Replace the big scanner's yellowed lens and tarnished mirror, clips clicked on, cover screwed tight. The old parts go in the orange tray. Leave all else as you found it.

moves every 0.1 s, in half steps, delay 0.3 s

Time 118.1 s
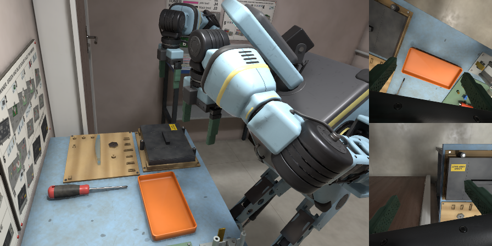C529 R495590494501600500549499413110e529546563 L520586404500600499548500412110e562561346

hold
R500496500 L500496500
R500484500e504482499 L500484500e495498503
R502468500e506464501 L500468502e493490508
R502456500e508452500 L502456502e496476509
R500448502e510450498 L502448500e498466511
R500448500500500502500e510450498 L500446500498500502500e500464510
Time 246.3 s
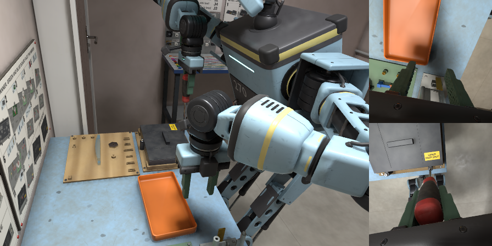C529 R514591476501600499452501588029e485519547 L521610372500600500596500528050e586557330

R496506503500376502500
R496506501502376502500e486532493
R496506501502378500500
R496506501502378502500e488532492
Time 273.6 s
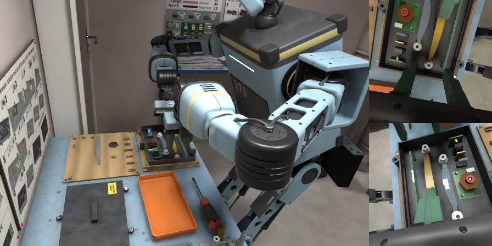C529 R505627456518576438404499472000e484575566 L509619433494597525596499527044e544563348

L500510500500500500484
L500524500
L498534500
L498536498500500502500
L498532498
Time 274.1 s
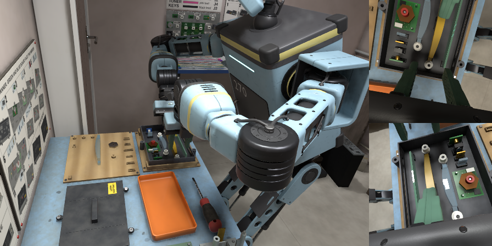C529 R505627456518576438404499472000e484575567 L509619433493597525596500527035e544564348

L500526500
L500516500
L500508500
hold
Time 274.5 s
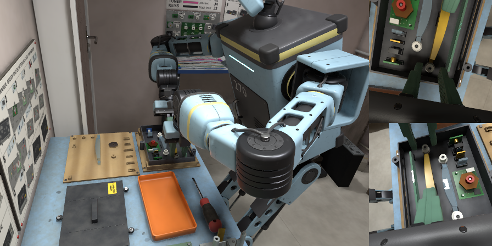C529 R505627456518576438404499472000e484575567 L508627433493597525596500527028e545568348

hold
L500500500500500500472
hold
hold
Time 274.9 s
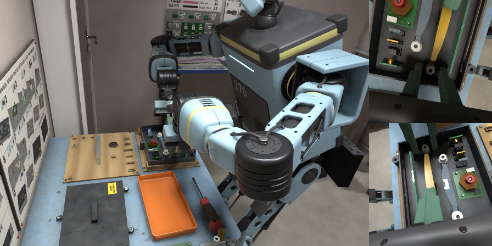C529 R505627456518576438404499472000e484575567 L508629433493597525596500527028e545569349

hold
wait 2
L500492500e496486501
L500484500e496484501
L500476500
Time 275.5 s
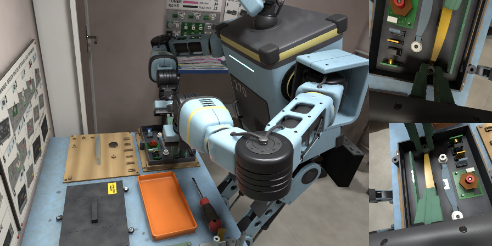C529 R505627456518576438404500472000e484575567 L508629433493597525596500527012e545569349

L500474500
L498470500
L498470500
L500480498
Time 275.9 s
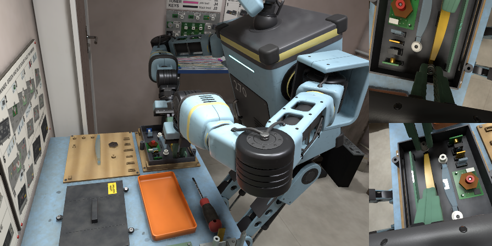C529 R505627456518576438404499472000e484575567 L509626433493597525596500527012e544567348

hold
hold
L498500500
hold
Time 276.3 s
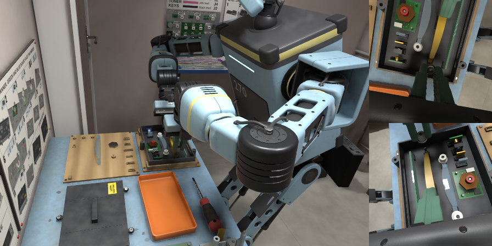C529 R505627456518576438404499472000e484575567 L509620433493597525596500527012e544564348

hold
R498486502504500499528 L511500475
R497466507506500501500 L525502452
R494462520513498503500e492458500 L534510440
R491476537524498507500 L533522442
R485490544530500508500 L521536463
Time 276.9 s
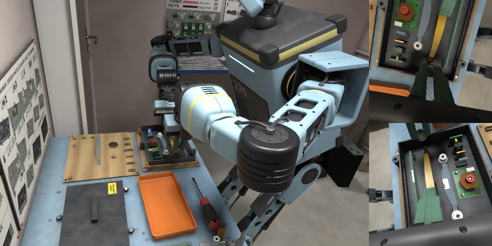C529 R504627456518577439404500472000e484575566 L509620431493597525596500527012e546564347

R483496546532500508500 L507544486e515514495
R484500548533500509500 L502546498e500514502
R485500546531500510500 L500538498
R489500537526500507500 L502530500
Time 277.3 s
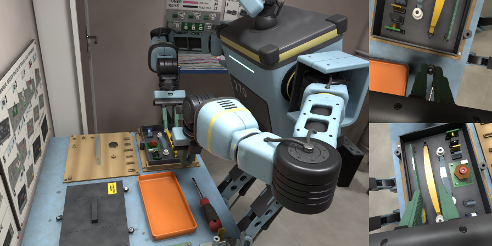C529 R502621463515586451404500471028e482566566 L515624420492596525596500527012e559566339

R491498526520500506500 L500520500
R495500515
R497500507504500501500 L500504500
hold
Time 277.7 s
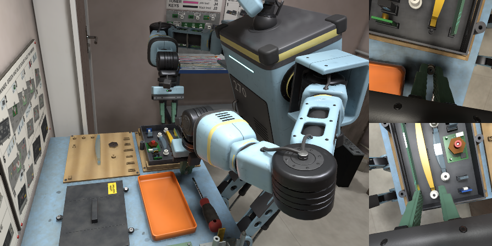C529 R499621472509595470404500471028e481560565 L515633419493597525596500527012e559569339

hold
hold
hold
L500502500500500500515
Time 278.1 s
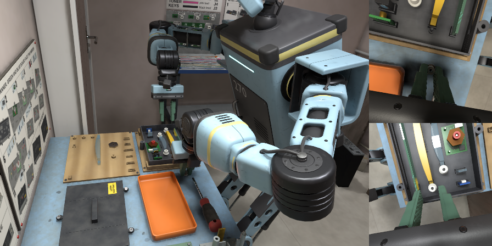C529 R498621474507597475404500471028e481559564 L515634419493596525596500527012e559569339

L500502500500500500509
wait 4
L500484500
L500452500
L492438520506500501500
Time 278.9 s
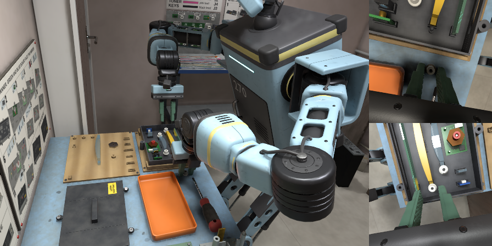C529 R498621474507597475404500471028e481559564 L515634419493596525596500527021e559569339

L479446556519500504500
L467464585528500508500e465506520
L461478598535500509500e462520524
L464486593535500509500e467528525
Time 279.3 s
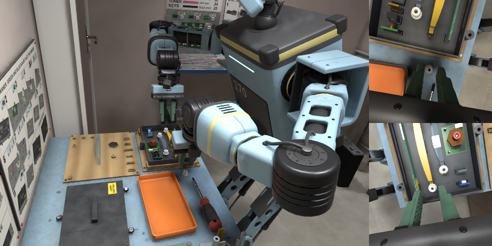C529 R498621474507597475404500471028e481559564 L514625422492595529596500527021e558566339

L473492575528498508500
L482494551518498506500
L492498522509500504500
L497498505
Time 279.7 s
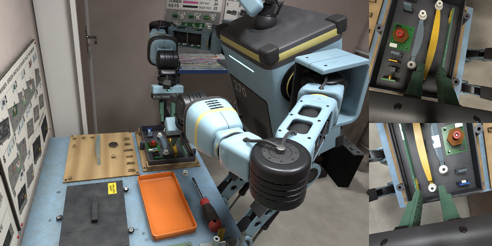C529 R498621474507597475404500471028e481559564 L507620442486585550596500527021e550570344

hold
L500500500
R500514500 L500514502
R500536500 L500538502
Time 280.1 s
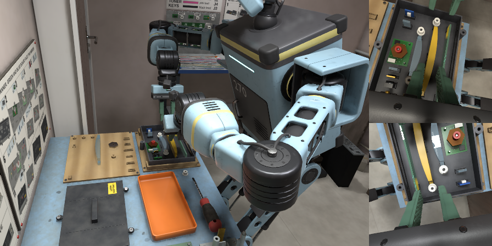C529 R498621474507597475404500471028e481559564 L505619447484582555596500527021e548573346

R500548500 L500548502
R500544500 L500544500
R500528500 L500528500
R500512500 L502514500
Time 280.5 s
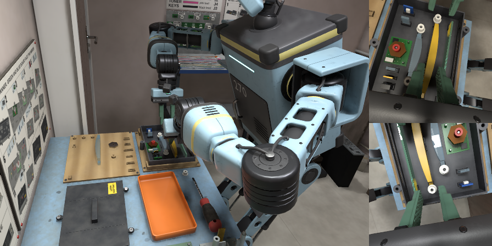C529 R498626474508597475404500471028e481561564 L505624447484582555596500527021e549575347

hold
hold
hold
R500500502500500500472 L500500500500500500479
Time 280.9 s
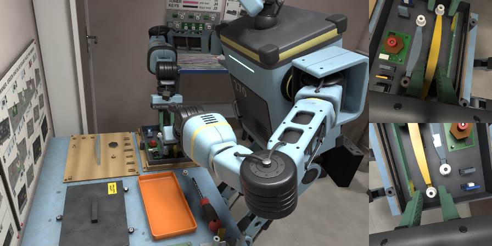C529 R498631474507597475404500471028e481565563 L505629447484582555596500527021e549578348

hold
R500500500
hold
hold
hold
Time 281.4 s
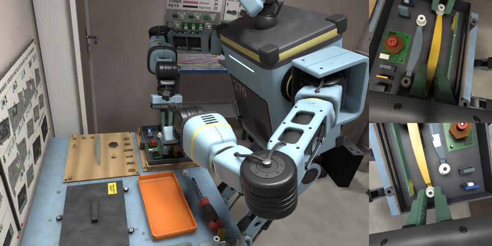C529 R498631474507597475404500471013e481565564 L505629447484582555596500527013e549578347

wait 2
L500504500
L500508500
R502492500
R504484499 L500508500500498498500
R502476500e498480502
R502474500
R500468500
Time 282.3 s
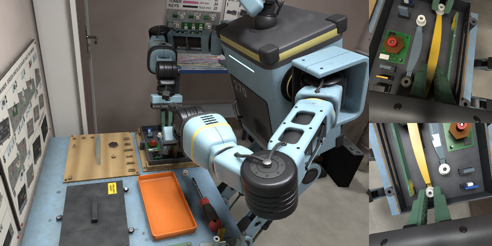C529 R498630474507597475404500471012e481565564 L505629447484582556596501527013e549579347

R500468500
R498478500
hold
hold
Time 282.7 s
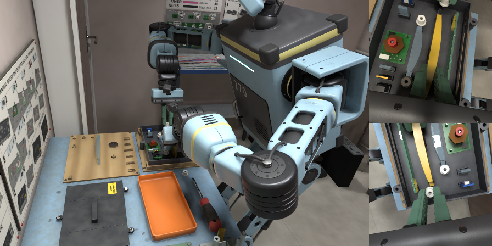C529 R498624474507597475404500471012e481561564 L505629447484582556596500527013e549578347

hold
R494490520491500498500 L500492500
R486480542483500495500 L500474500e493480497
R482470561476500493500 L500448502e493468495
R480466570474500491500 L499436494e500464490
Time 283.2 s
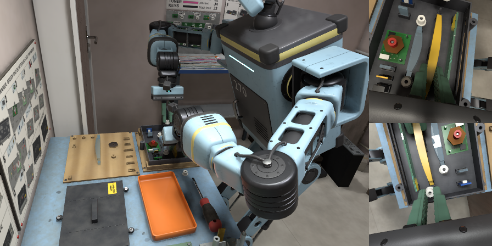C529 R498622474507597475404500471012e481560564 L505629447484582556596500527013e549579347

R479462574472500492500 L496442464e524464477
R480464572474500493500 L495462429e551468461
R482468559478500494500 L492482404500498502500
R486478542485500495500 L492500393
